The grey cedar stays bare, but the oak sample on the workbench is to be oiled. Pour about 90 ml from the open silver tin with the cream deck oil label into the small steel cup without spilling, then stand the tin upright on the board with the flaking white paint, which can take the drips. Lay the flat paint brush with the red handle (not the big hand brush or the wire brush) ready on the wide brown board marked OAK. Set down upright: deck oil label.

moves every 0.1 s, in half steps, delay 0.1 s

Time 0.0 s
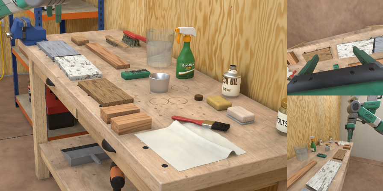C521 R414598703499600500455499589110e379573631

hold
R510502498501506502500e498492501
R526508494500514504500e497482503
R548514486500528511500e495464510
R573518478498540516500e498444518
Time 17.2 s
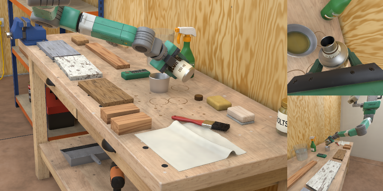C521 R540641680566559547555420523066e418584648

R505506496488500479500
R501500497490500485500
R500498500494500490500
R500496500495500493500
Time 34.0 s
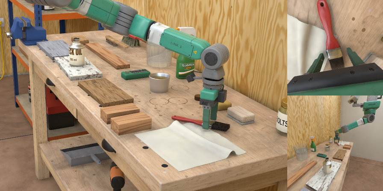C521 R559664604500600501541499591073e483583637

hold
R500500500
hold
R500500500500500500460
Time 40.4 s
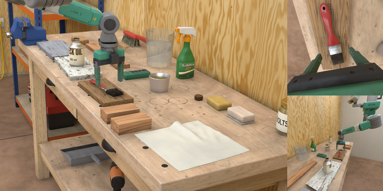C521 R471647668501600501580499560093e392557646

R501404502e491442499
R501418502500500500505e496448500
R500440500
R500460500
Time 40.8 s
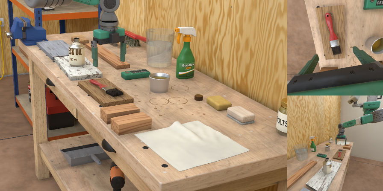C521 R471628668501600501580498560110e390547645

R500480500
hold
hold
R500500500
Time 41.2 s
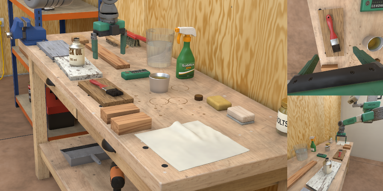C521 R471625668501600501580499560110e390546645

hold
hold
hold
hold
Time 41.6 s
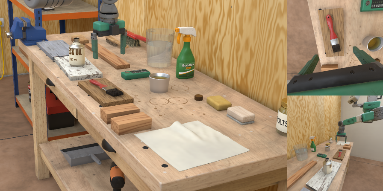C521 R471625668501600501580499560110e390546645

hold
hold
hold
hold
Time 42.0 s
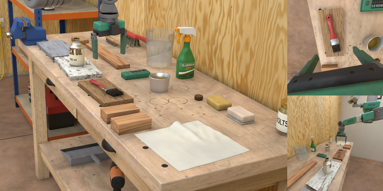C521 R471625668501600501580499560110e390546645

hold
hold
hold
hold
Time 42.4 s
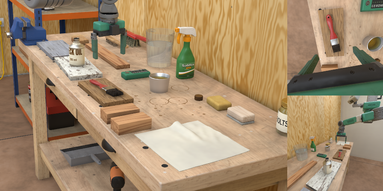C521 R471625668501600501580499560110e390546645

hold
hold
hold
hold
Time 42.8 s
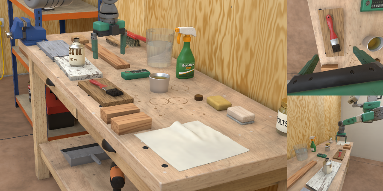C521 R471625668501600501580499560110e390546645

done
